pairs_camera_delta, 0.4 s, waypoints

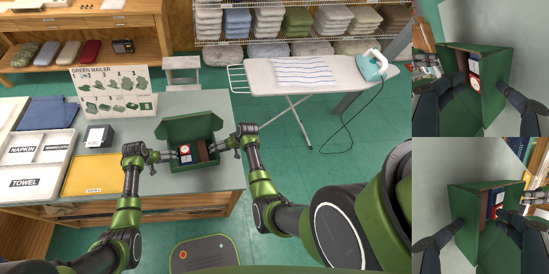R 51 67 986, -75 37 55, -63 -14 -76, 54, tips 0 -37 146, 12 35 147, -12 34 146. L -173 106 963, 70 11 71, -69 37 62, 54, tips 0 36 145, 12 -35 147, -12 -35 146. Base. Camera 948, 0 -53 -85

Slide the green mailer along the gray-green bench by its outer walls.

R: position x=+61 y=-35 z=-8 rotation rx=-3.0 ry=+2.7 rz=+4.6 grip=-3 thumb thumb_x=+0 thumb_y=+3 thumb_z=+0 index index_x=+0 index_y=+0 index_z=+0 middle middle_x=+0 middle_y=+0 middle_z=+0 | L: position x=-66 y=-10 z=-23 rotation rx=-3.1 ry=-1.8 rz=-5.4 grip=-3 thumb thumb_x=+0 thumb_y=-2 thumb_z=+0 index index_x=+0 index_y=+0 index_z=+0 middle middle_x=+0 middle_y=+0 middle_z=+0 | base forward=+0 left=+0 turn_left=+0.0
